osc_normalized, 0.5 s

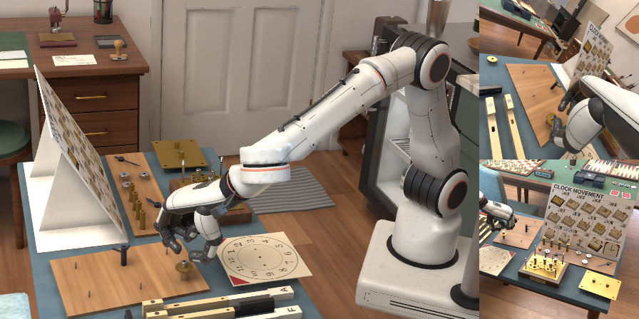R 504 433 61, 6 -2 -100, 96 -27 6, 7, tips 25 46 155, 25 87 156, 9 62 105, -14 57 94, -31 55 85. Base. Camera 71 1614 913, 25 -86 -45, -95 -31 7

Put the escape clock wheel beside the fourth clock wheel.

[0.001, 0.010, -0.130, 0.000, 0.000, 0.000, 0.90, 0.000, 0.000, 0.000, 0.000, 0.000, 0.000, 0.000, 0.000, 0.000, 0.000, 0.000, 0.000, 0.000, 0.000, 0.000, 0.000, 0.000, 0.000]
